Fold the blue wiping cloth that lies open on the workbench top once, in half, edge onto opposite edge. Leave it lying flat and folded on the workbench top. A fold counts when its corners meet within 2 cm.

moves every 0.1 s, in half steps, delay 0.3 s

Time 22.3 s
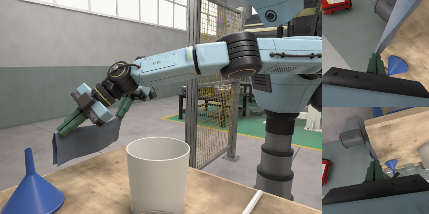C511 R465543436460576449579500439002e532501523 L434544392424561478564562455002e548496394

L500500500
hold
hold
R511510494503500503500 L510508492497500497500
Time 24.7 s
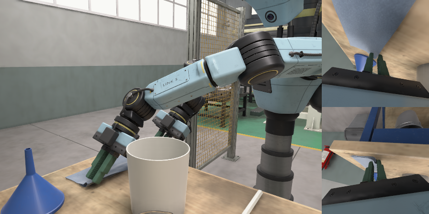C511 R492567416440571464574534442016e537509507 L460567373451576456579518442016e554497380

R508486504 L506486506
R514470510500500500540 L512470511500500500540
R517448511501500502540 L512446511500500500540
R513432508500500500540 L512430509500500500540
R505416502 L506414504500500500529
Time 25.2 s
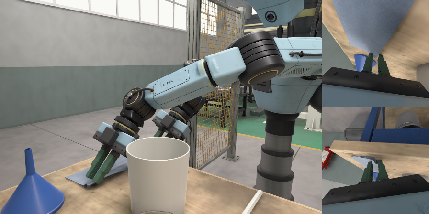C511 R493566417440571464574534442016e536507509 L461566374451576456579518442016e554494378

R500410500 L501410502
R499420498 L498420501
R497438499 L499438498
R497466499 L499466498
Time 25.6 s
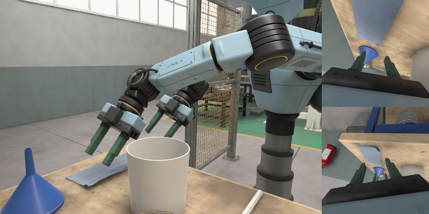C511 R495550418440571464574534442060e535497511 L463550375451576457579518442060e557485375

hold
R500500500 L498500501
hold
hold
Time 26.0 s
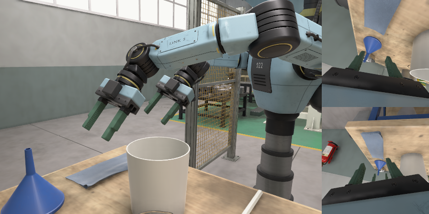C511 R495539418440571464574533442060e535492512 L463539375451576457580518442060e558482375

hold
hold
hold
hold
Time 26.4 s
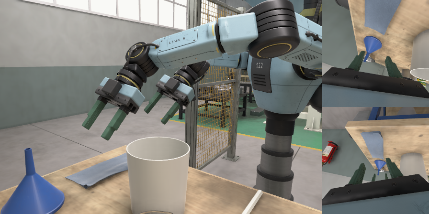C511 R495539418440571464574533442060e535492512 L463539375451576456580518442060e558482375

hold
hold
hold
hold
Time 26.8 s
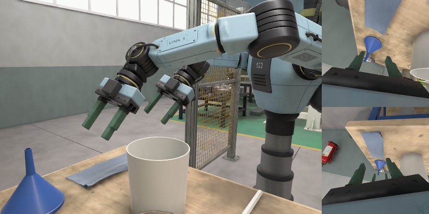C511 R495539418440571464574534442060e535492512 L463539375451576456580518442060e558482375

hold
hold
hold
hold
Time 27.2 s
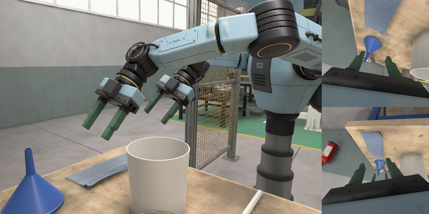C511 R495539418440571464574534442060e535492512 L463539375451576456580518442060e558482375

done
